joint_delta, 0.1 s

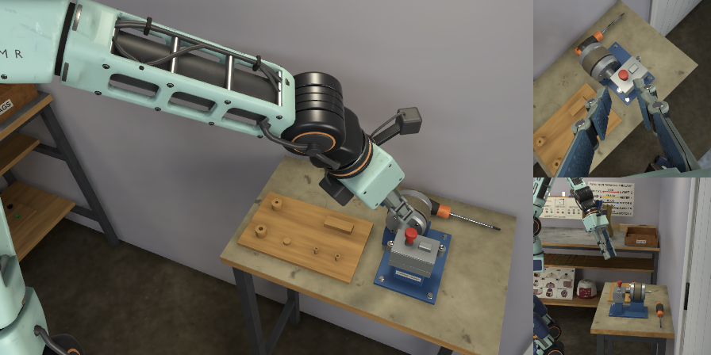R joints -21 21 -81 119 47 32 -40, 373 -395 244, 34 -40 -85, -75 -66 1, 34. Torso joints 332. Base. Camera -95 -310 773, 69 15 -71, 14 -99 -8

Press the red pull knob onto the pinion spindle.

R473498471497483512517500 B500500500
